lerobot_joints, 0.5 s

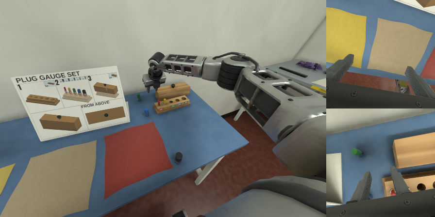R joints 87 25 -94 63 -105 63 37, 656 -156 981, 43 5 -90, 9 -100 -1, 40. L joints -25 114 25 102 111 -84 21, 396 404 1088, 0 0 -100, 0 -100 0, 110. Torso joints 458. Base. Head -20 43. Camera 118 -28 1337, 69 -25 -68, -34 -94 0
{"right_j1.pos": 87.3, "right_j2.pos": 24.5, "right_j3.pos": -93.9, "right_j4.pos": 62.6, "right_j5.pos": -104.6, "right_j6.pos": 62.9, "right_j7.pos": 37.3, "right_grip.pos": 37, "left_j1.pos": -25.2, "left_j2.pos": 114.2, "left_j3.pos": 25.2, "left_j4.pos": 101.9, "left_j5.pos": 110.9, "left_j6.pos": -83.7, "left_j7.pos": 21.2, "left_grip.pos": 100, "t1.pos": 458.3, "forward.pos": 0.0, "left.pos": 0.0, "turn_left.pos": 0.0, "pan.pos": -20.0, "tilt.pos": 42.9}

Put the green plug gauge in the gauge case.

{"right_j1.pos": 83.1, "right_j2.pos": 12.9, "right_j3.pos": -94.8, "right_j4.pos": 49.6, "right_j5.pos": -116.0, "right_j6.pos": 45.0, "right_j7.pos": 38.6, "right_grip.pos": 39, "left_j1.pos": -25.2, "left_j2.pos": 114.2, "left_j3.pos": 25.2, "left_j4.pos": 101.9, "left_j5.pos": 111.0, "left_j6.pos": -83.7, "left_j7.pos": 21.2, "left_grip.pos": 100, "t1.pos": 458.2, "forward.pos": 0.0, "left.pos": 0.0, "turn_left.pos": 0.0, "pan.pos": -19.8, "tilt.pos": 42.8}
